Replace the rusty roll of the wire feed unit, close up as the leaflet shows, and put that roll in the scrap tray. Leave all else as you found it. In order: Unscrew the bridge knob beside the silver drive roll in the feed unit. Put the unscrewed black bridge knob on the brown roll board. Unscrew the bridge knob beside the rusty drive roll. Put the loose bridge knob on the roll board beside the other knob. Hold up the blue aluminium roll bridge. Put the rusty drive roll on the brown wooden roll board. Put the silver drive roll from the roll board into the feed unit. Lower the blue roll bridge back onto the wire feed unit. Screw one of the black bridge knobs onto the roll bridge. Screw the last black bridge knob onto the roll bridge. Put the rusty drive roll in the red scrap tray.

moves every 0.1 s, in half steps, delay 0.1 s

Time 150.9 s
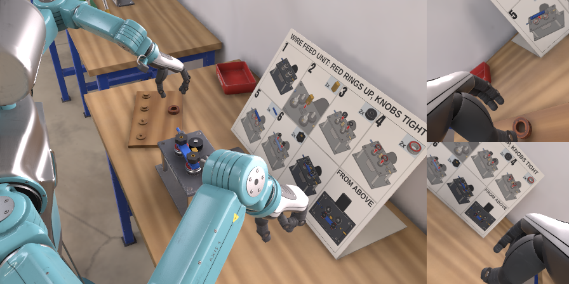C540 R528650363501600500590500544018t515523624i515570625m507544574e470632296 L468680511500600500413500450047t515484624i524422625m506422625e383627536

L500520500
hold
L500500500
hold
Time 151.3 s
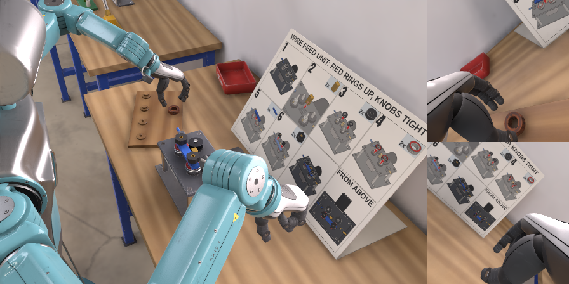C540 R528650363501600500590500544018t515523624i515570625m507544574e470632296 L468684511501600500416501446047t515484624i524422625m506422625e384628536

L500506500i500501500
L501522497501500502500
L501534497
L501534497
L499524498t500496500i500505500m500505500
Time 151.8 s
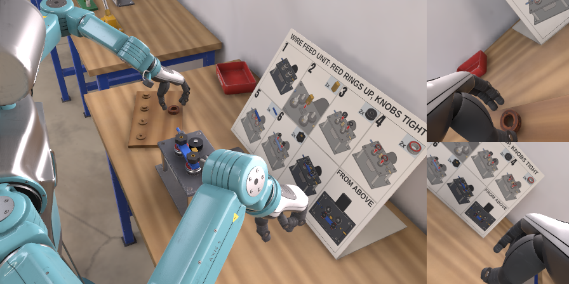C540 R528650363501600500590500544018t515523624i515570625m507544574e470632296 L468689511500600500416500446046t515484624i524423625m506422625e386630536

L500514500t500495500
Li500505500m500505500
Lt500496500i500505500m500505500
Lt500497500i500501500m500505500
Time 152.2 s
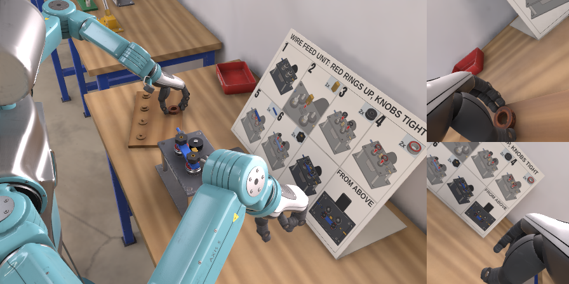C540 R528650363501600500590500544018t515523624i515570625m507544574e470632296 L468691511500600500416500446037t515480624i524428626m506428625e386631536

Lt500496500m500505500
Lt500496500m500505500
Lt500495499i500505499m500503499
Lt500493499i500506499m500504498
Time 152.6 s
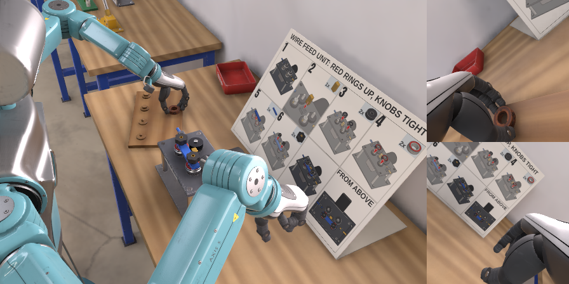C540 R528650363501600500590500544018t515523624i515570625m507544574e470632296 L468691511500600500416500446031t515477624i524430625m506431626e386631536

Lt500491498i500506499m500505498
Lt500490498m500506498
Lt501489498i499505499
Lt501488498i499506499m500507498
Lt501487497
L500498500t501485497i499507499m500508498
L500490500t501484496
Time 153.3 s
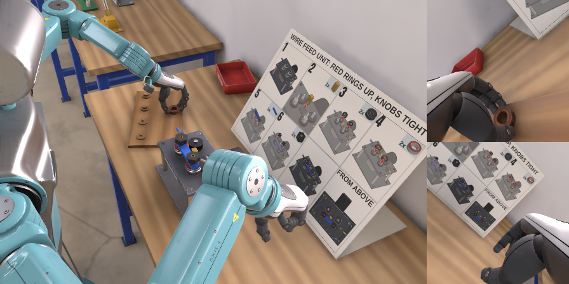C540 R528650363501600500590500544018t515523624i515570625m507544574e470632296 L468691511500600500416500446030t515476624i524432625m506432625e386631536

L500474500i499508498m500509497
L503454503t501483496e494480500
L510436511501500496500t501482496i499509498m500510497e491472499
L525436525503500491500t502481495m499511496
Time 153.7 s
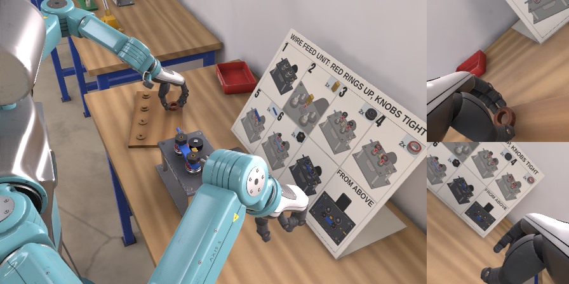C540 R528650363501600500590500544018t515523624i515570625m507544574e470632296 L469682512501600500416501446029t515476624i524432625m507432625e385627536

L547456546503500489500t502480495i498509498
L563478563503500489500t502479494
L570494572503500489500
L573498575503500489500e534504493
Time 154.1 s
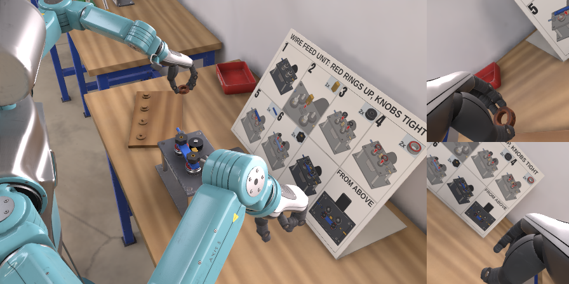C540 R528650363501600500590500544018t515523624i515570625m507544574e470632296 L480676522508600502416508446029t515476624i524432625m506432625e387627535

L574502577503500489500e537504492
L576500576503500489500e541504489
L576500576504500488500e548510486
L573500575504500488500e553510482
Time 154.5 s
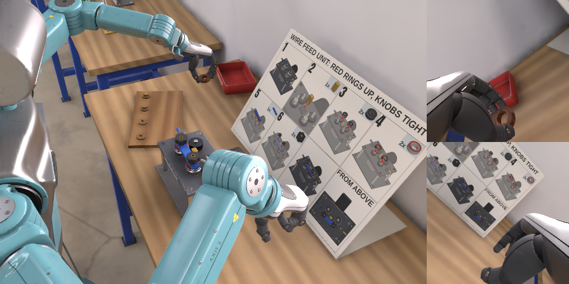C540 R528650363501600500590499544018t515523624i515570625m507544574e470632296 L498676540516599504417516447028t516476624i524432626m506432625e396628533

L573504575503500489500e560516478
L575502574503500489500e566516470
L570502572504498488500
L563502563504498488500
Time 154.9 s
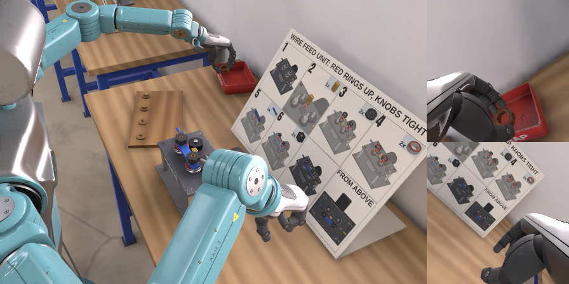C540 R528650363501600500590499544018t515523624i515570625m507544574e470632296 L511676554522597505418521447028t516476624i524432626m506432625e410631527

L547510548503500491500
L531512530502500493500
L515510514
L506504504
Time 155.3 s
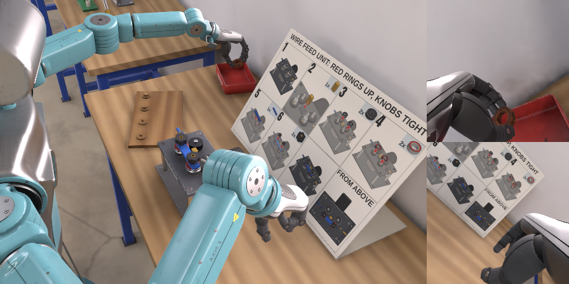C540 R528650363501600500590500544018t515523624i515570625m507544574e470632296 L520678563528596506420526447028t516476624i524432626m506432625e420636520

L501500502502500499500
L500498500502500499500
hold
L500500500
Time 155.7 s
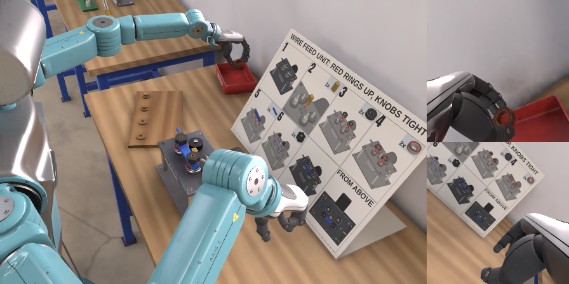C540 R528650363501600500590500544018t515523624i515570625m507544574e470632296 L521678563528596507420527447028t516476624i524432626m506432625e420636520

L498506501
L496522501
L494538502
L494550502
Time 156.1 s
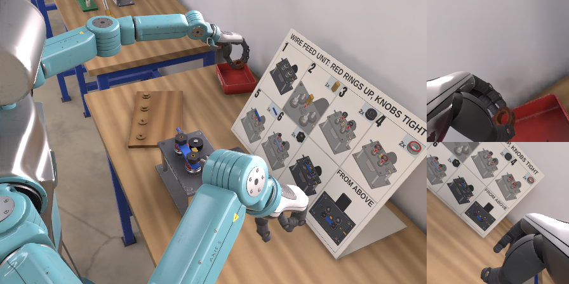C540 R528650363501600500590500544018t515523624i515570625m507544574e470632296 L520682563528596507420527447028t516476624i524432626m506432625e420638521

L496554501t501480494i499510497
L500540500
L500524500t500487497i499507498m500507497
L500510500t500497500i499501500m500502500
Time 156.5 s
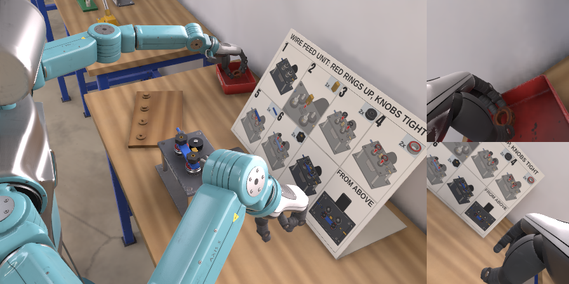C540 R528650363501600500590500544018t515523624i515570625m507544574e470632296 L519691563528596507420527447029t515476624i524432625m506432625e420643520

L500504500t500501500i500499500m500499500
Li500498500m500498500
Lt500501500i500498500m500498500
Lt500502500i500497500m500498500
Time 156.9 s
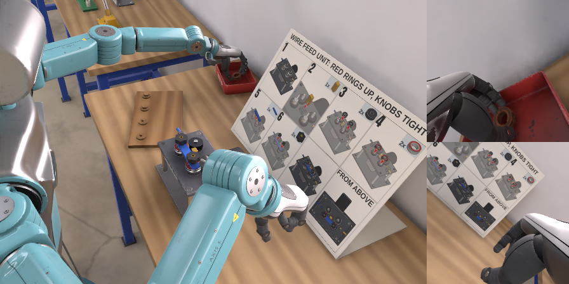C540 R528650363501600500590500544018t515523624i515570625m507544574e470632296 L519691563528596507420527447033t515478624i524430625m506430626e420643520

Lt500505500i500495500m500495500
Lt500505500
Lt500505500m501497500
Lt500504500
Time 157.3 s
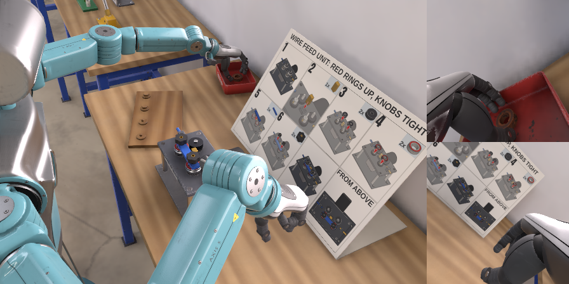C540 R528650363501600500590500544018t515523624i515570625m507544574e470632296 L519691563528596507420527447041t515481624i524425625m506425626e420643520

hold
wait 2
L500484500
L500464500t500503501
L500440500499500498500t500499501
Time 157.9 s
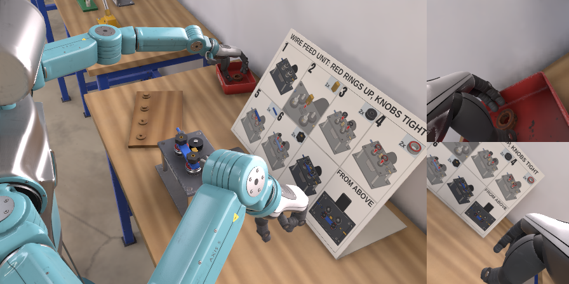C540 R528650363501600500590500544018t515523624i515570625m507544574e470632296 L520688563528596507420527447044t515484624i524425625m506425626e419641521

L498432501t500501500i500497500m500497500e494460506
L495430497t500500499
L487434494
L477442489t500502500i500497500m500496500
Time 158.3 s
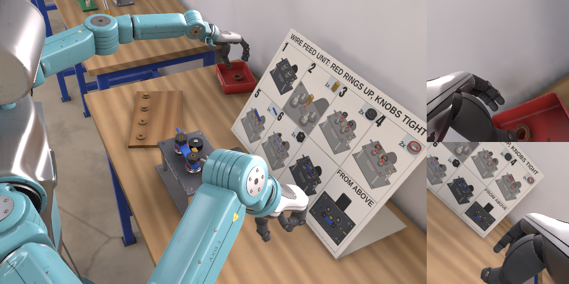C540 R528650363501600500590500544018t515523624i515570625m507544574e470632296 L518673563529596507420528447047t515484624i524422625m507423626e416633523

L468446485m500497499
L458450480t500505500i500495500m500495499
L455454477t500502500i500498500m500498500
L460464482t500504500i500496500m500496500
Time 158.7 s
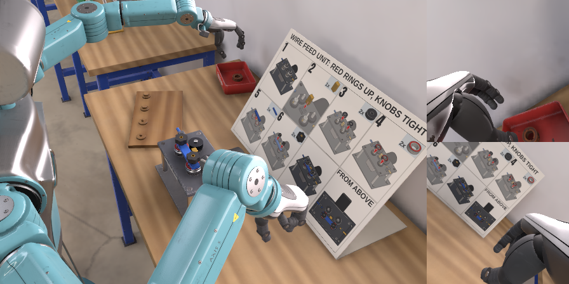C540 R528650363501600500590500544018t515523624i515570625m507544574e470632296 L511664559529595507420528447054t515488624i524418626m507418625e405627529

L470474487
L484486490m500498500
hold
hold
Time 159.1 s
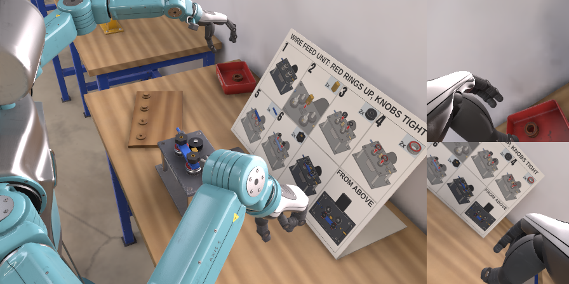C540 R528650363501600500590500544018t515523624i515570625m507544574e470632296 L506659557529595507420528447060t515490624i524416625m507416625e400625531

hold
hold
hold
hold
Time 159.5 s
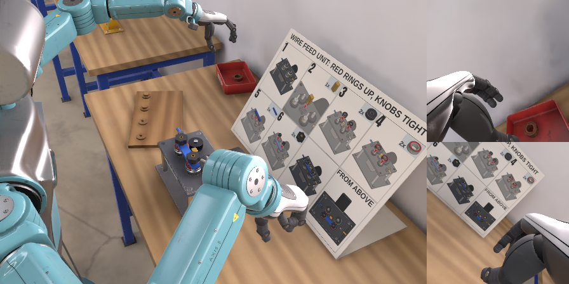C540 R528650363501600500590500544018t515523624i515570625m507544574e470632296 L506659557529596506420528447060t515490624i524416625m507415625e400625531

hold
hold
hold
